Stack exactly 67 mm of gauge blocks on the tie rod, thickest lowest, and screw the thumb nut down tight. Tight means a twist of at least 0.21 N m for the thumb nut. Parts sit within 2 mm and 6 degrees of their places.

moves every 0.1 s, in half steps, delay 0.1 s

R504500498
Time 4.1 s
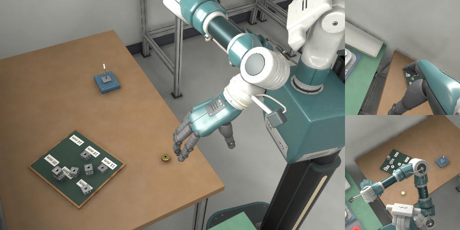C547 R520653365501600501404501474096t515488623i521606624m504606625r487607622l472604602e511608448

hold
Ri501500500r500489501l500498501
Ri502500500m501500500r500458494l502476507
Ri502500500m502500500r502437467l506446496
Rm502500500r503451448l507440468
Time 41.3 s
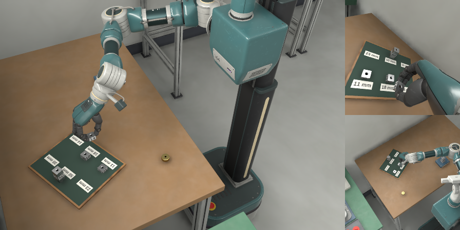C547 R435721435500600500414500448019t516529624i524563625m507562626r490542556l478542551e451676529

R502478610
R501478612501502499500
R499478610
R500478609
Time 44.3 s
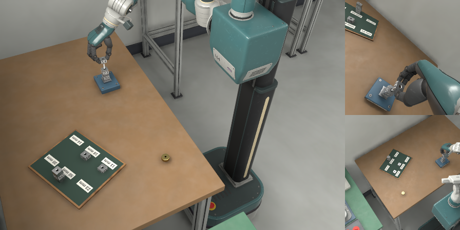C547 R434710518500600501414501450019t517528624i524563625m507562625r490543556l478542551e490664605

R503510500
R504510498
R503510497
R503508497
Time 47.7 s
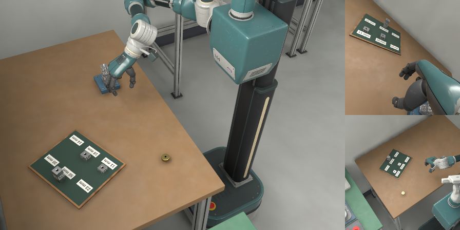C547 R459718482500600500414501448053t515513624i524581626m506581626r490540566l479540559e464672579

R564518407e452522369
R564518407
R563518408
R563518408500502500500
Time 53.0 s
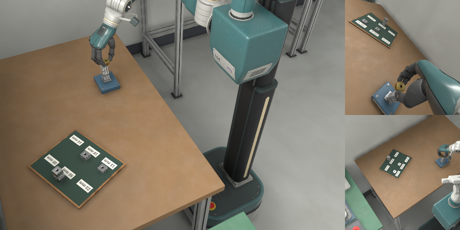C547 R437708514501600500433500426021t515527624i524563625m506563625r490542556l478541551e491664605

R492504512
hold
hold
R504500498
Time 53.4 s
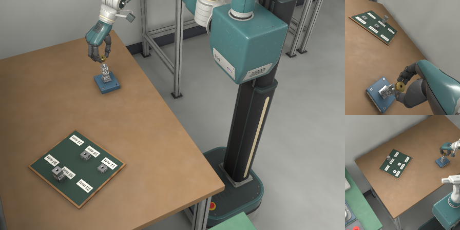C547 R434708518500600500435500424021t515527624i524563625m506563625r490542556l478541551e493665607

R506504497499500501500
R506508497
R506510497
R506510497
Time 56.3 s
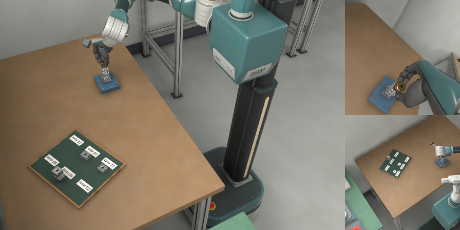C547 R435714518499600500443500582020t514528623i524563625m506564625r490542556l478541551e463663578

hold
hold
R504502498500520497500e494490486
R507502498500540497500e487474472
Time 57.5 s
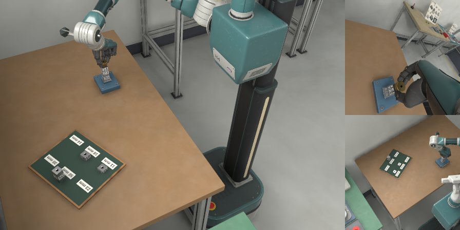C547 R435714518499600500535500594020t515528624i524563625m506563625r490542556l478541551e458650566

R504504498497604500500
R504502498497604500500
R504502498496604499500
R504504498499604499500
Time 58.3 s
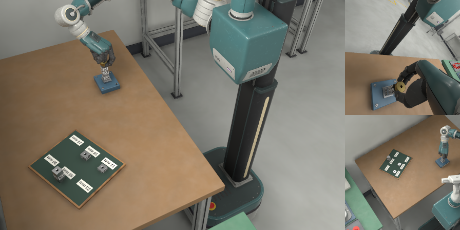C547 R435714518499600500596501471020t515527624i524562625m506563625r490542556l478541551e465654579

R503502500497604500500
R503502500497604500500
R501502501497606500500t503516496i499493498m499494498r499501500
R501502501497604500500
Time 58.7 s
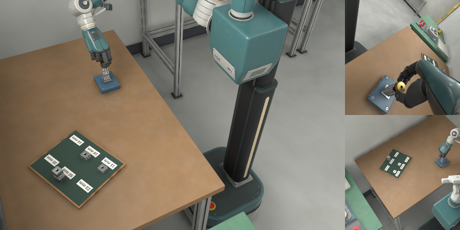C547 R435714518499600500551500414020t515527624i524562625m506563625r490542556l478541551e477659594

R503502500500600500500
R503502500500594500500
R503502500497564500500
R503502500497528500500
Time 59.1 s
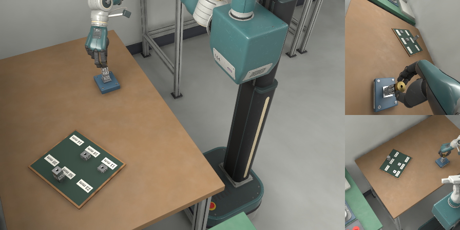C547 R435714518500600501481501402020t515528624i524563625m505563625r490543556l478541551e489664604

hold
hold
R503498500
hold
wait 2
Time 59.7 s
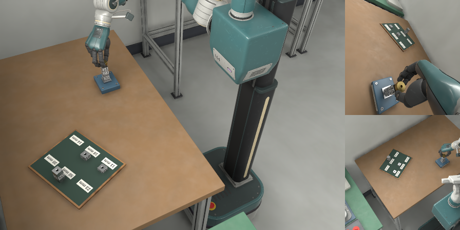C547 R435714518500600499469499405020t515528624i524563625m505563625r490543556l478541551e491665606

R503500500500502500500t502514496
R503502500500512500500t501507498i499496499m500497499
R503502500501522501500t500499500i500501500m500501500
R503502500501518501500
R503502500500504500500t500499500i500502500m500502500
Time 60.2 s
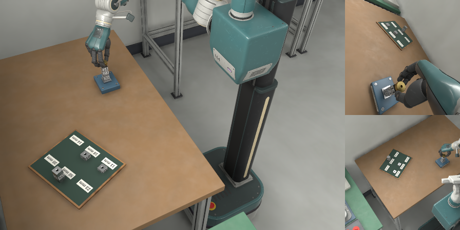C547 R435714518499600500461499408022t515527624i524564625m505564625r490543556l478541551e492665606

R503502500500468500500t500498500i500502500m500502500
R503500500501434501500t500497500i500503500m500503500
R501500499501412501500i500503500m500504500
R503498497501400501500i500503500
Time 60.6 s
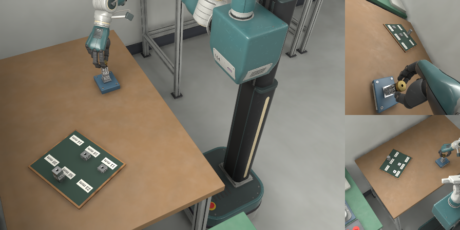C547 R435714518499600500481500402027t515525624i524567626m505567625r490543556l478541551e490664605

R503498497501392501500i500503500r500500503l501499504
R503498497501390501500m501501500r500498506l500499503e428474434
R504498498503390500500r501496505l501497504
R503498500503390500500t500499501r500498505l501499504
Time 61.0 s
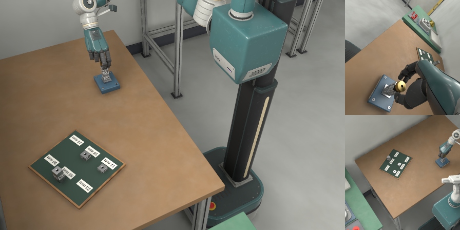C547 R435715518499600499554500416032t515524624i524570626m506570625r490542559l478541554e476660594

R503500500503390500500r500499504l501499504
R504498498501390501500r500501503e450486427
R504500498503390503500r500500502l500500502
R503500500504390501500e466484436
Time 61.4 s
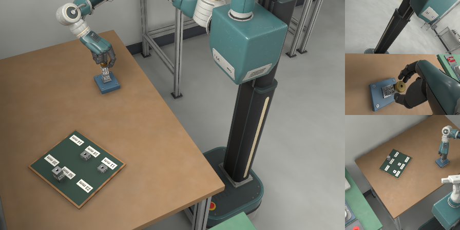C547 R435714518500600498598500481033t515522625i524571626m506571625r490540565l479539559e464657579

R503500500504390501500e475468442
R501498499503392503500e484454450
R501496501503392503500e493458466
R501498501503390503500e499460477
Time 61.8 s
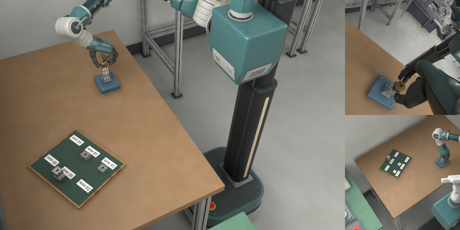C547 R435714518500600499582501557033t515522625i524571626m506571625r490540566l479539560e459650567

R503500500503390503500
R503498497503390503500e509480508
R503498500501392501500
R503498500501392501500
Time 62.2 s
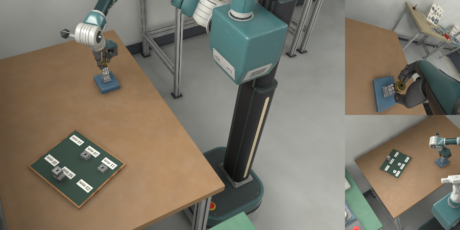C547 R435714518499600500515500599033t515522625i524571626m506571625r490540566l479539560e459644565

R503498500501392501500
R503498497501392501500
R504498498501392501500
R504500498501392501500
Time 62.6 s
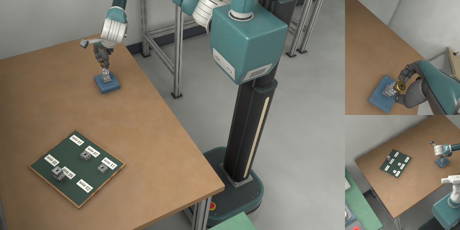C547 R435714518500600499440500580033t515522625i524571626m506571625r490540566l479539560e465645576

R503500500501392501500
R503498500501392501500
R503498500500394503500
R501498501499400501500
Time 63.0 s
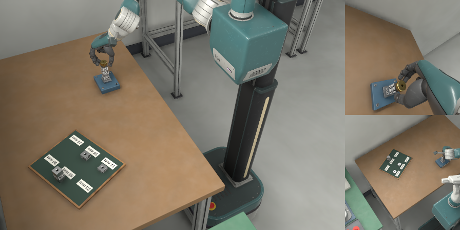C547 R435714518500600501401500513033t515523625i524571626m506571625r490540566l479539560e478655595

R501500501499404501500
R500500500499410501500
R500500500500414500500
R500496500497438500500
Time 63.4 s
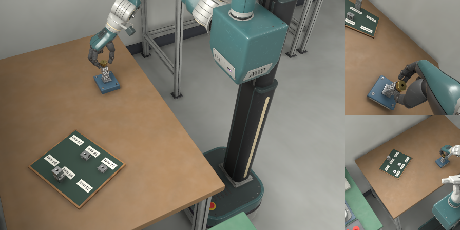C547 R435715518499600501417500444033t515523625i524571626m506571625r490540566l479539560e492666606

hold
R501498499
R501500499500500500500
hold
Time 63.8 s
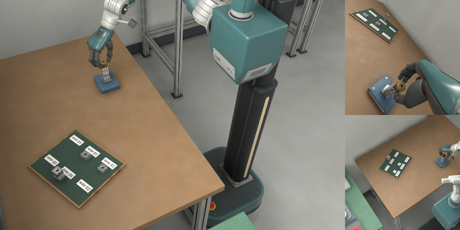C547 R435714518499600499435499424033t515523625i524571626m506571625r490540566l479539560e494667607

hold
R504498498
hold
R503498500500504500500t500505500i500495500m500496500
R503498500500514500500t500506500i500494500m500495500
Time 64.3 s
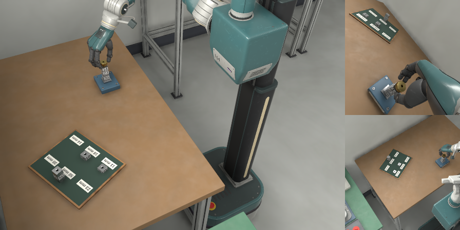C547 R435714518499600500435499424033t515523625i524571626m506571625r490540566l479539560e494667607

R504496498500522500500t500506500i500494500m500495500
R504496498500520500500t500506500i500495500m500495500
R501498499500522500500t501505498i499497499m500498499
R501498499500548500500t502511496i499495498m500495497r500500498l500500498
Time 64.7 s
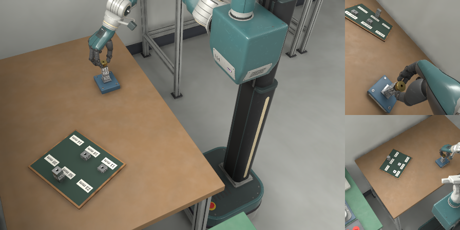C547 R435714518499600500425499434023t514528625i525565626m506566626r490540566l479539560e493667607

R504500498500574500500t502517494i498493497m500493496r500500497l501500497
R504498498500590500500i498492497r500500497
R503496497499598499500i498491498m499493498r500500497l501501497
R503498497499604499500r500500497
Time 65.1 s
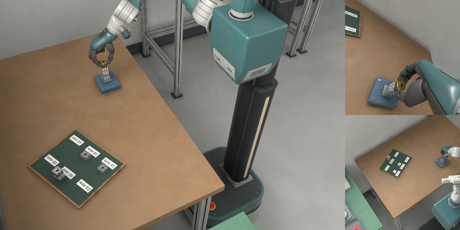C547 R435714518500600500402500482020t514530624i524565625m507565625r490540563l479539557e488663603

R501498499500610500500r500500497l500500498
R501498499501612499500r500500497l500500498
R503498500500612497500e431462407
R503498500500612497500t503516495r500501497l500501498
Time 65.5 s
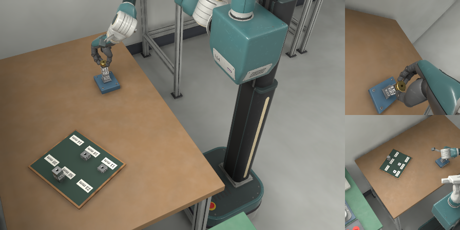C547 R435714518499600499418500558020t514529624i523564625m505565625r490540559l479540554e470654587

R504498498500614497500e457462420
R504498498500614497500
R506498500500612500500r500501499l500501499
R506498500499612499500
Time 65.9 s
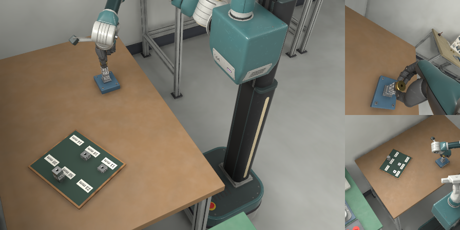C547 R435714518499600500488500599020t514529624i524564626m506565625r490541557l478541552e461647570

R504498501499612499500
R503498500499612499500i499491497r499501499e495510493
R506498500499610499500
R506498500497610500500
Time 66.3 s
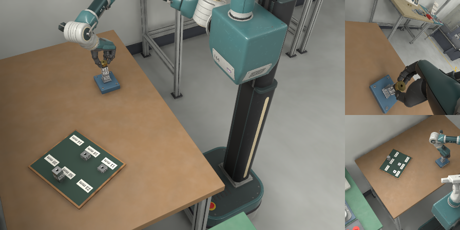C547 R435714518499600500565500576020t515529624i524564625m506564625r490542556l478541551e458650566

R504498498497612500500
R504498498497612500500e520512546
R504498498497612500500
R504498498497612500500
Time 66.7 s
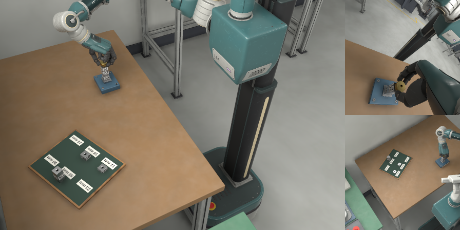C547 R435714518499600500600501505020t515528624i524564625m506564625r489542556l478541551e461653572

R506498500497612500500
R504498501497610500500
R503498500497610500500
R504498498499612501500
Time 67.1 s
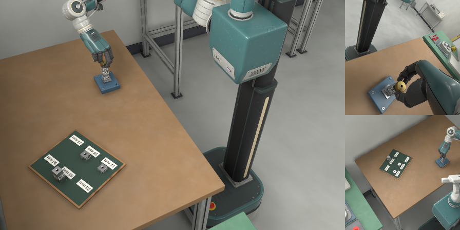C547 R435714518500600500572500430020t514528624i524563625m505564625r489542556l478541551e470657587

R504498498499612501500
R504498498499608501500
R503498500497600503500
R504496498497586503500
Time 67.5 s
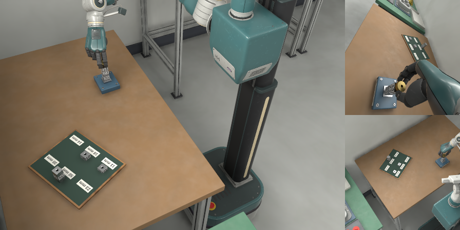C547 R435714518501600500499500400020t513529624i524563625m505564625r489542556l478541551e484662601

R504496498497552503500
hold
hold
hold
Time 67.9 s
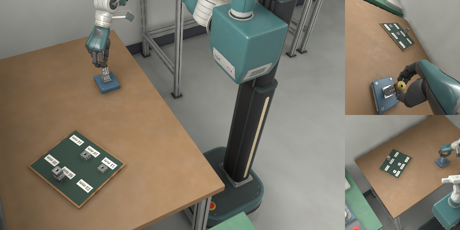C547 R435714518500600499468499405020t513529624i524564625m505564625r489542556l478541551e491665606

hold
R503496497501500501500
R504496498
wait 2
R503496500500512500500t503512497i499494498m500495498r500501500
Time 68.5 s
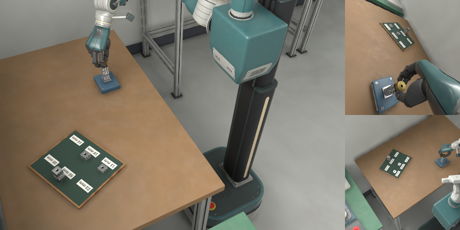C547 R435714518499600499468499405020t513529624i524564625m505564625r489542556l478541551e491665606

R503494500500522500500t501503500i500498500m500499500r500501500
R504496498500518500500t500499500i500501500m500501500r500499500
R504496498500504500500t500499500i500501500m500501500r500499500
R503498500501468501500t500498500i500502500m500502500
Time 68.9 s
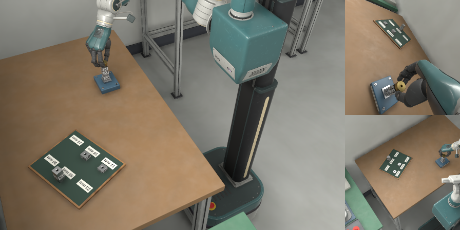C547 R435714518499600499459499409023t513528624i524565625m505566625r490542556l478541551e492665607

R503500500503432500500t500498500i500503500m500502500
R501502499503410500500t500497500i500504500m500504500
R501500499500400500500
R501498499500394500500t501498500r500500503l500499501
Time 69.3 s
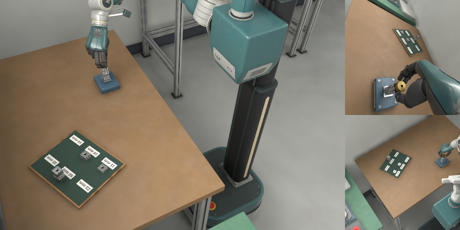C547 R435714518500600501498501400028t513525624i524568625m505569625r490542556l478541551e487663603

R504498498501390501500i499501500r500499504l501497503e429474435
R504498498501390501500t501499500m501500500r500498504l501498505
R503498500501390501500r500499506
R503500500503390500500i500501500
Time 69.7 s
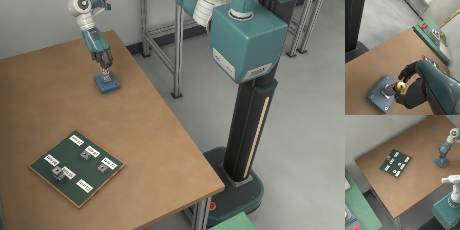C547 R435714518499600499570500428032t514523624i524570625m506571625r490540560l479539554e473658590

R503500500504390501500l500500502
R503500500504392501500r500500502e459488432
R503500500504392501500l500500502
R503500500503390503500e475462442
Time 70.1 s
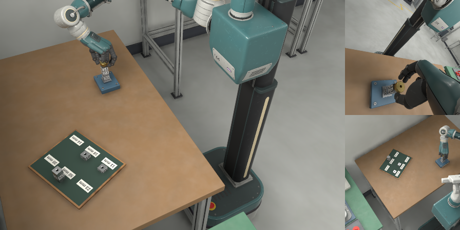C547 R435714518500600499600500500033t514523624i524571625m506571625r490540565l478539558e462656575

R503500500503390503500e487450455
R503496500503390503500l501500501e494448465
R503498500503390503500e499462477
R503498500503390503500
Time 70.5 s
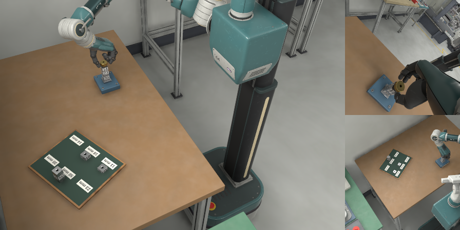C547 R435714518500600499569501572033t514523624i524571625m506571625r490540566l478539559e459647566

R503500500503392503500
R503500500501392501500e514490526
R503498500501392501500
R503498497501392501500
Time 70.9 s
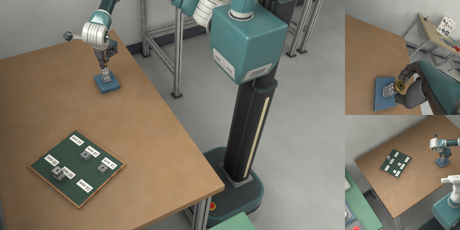C547 R435714518500600499496501600033t514523624i524571625m506571625r490540566l479539560e460644568

R503498497501392501500
R503498500501392501500
R503498500501392501500
R503500500501392501500e571564600
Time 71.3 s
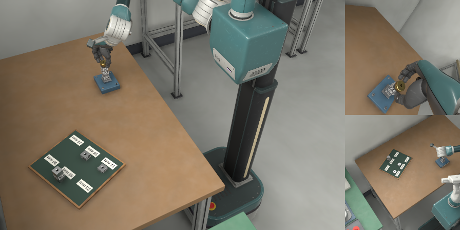C547 R435714518500600500425500566033t514523624i524571625m506571625r490540566l479539560e467646581

R503500500501390501500
R503500503500394503500
R503498500499400501500
R501498499499406501500
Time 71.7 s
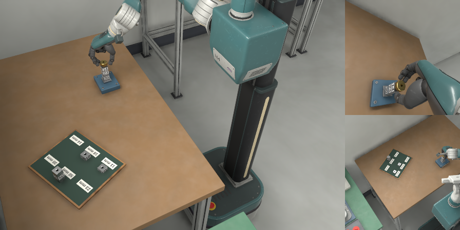C547 R435714518500600501400500493033t514523624i524571625m506571625r490540566l479539560e483659600

R500498500499410501500
R500498500499414501500
R500498500497438500500
hold
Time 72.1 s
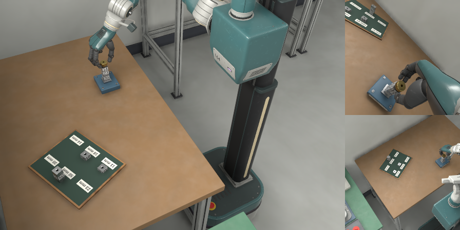C547 R435714518499600501427500432033t514523624i524571625m506571625r490540566l479539560e493666607

hold
R503498500500500500500
hold
hold
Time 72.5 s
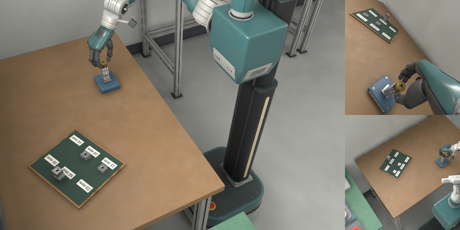C547 R435714518499600500435499424033t514523624i524571625m506571625r490540566l479539560e494666607

hold
hold
hold
R504502498
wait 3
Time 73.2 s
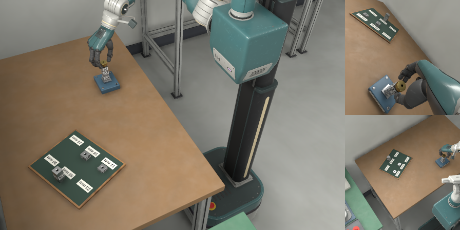C547 R435714518499600500435499424033t514523624i524571625m506571625r490540566l479539560e494666607

R500496497500512500500t501503500i500496500m500496500
R499496499500524500500t501504500i500495500m500495500
R500498497500520500500i500495500m500495500
R503500497500518500500t500503500i500495500m500495500
